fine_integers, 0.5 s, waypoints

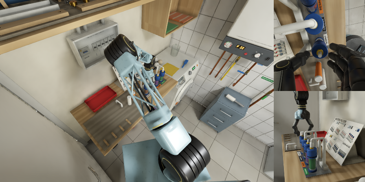R 776 -59 182, 0 -1 -100, -94 -35 1, 54, tips 0 -40 176, 30 37 178, 0 37 178, -30 37 178. Camera 14 189 1045, 61 -12 -78, -19 -98 0
77596,-5879,18203,25773,-17807,8,5441,0,-4030,17619,3034,3708,17837,0,3741,17827,-3034,3724,17823

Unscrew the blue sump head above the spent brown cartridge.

77601,-5875,18202,25774,-17806,8,3506,0,-2943,17624,3034,2571,17834,0,2788,17823,-3034,2768,17824
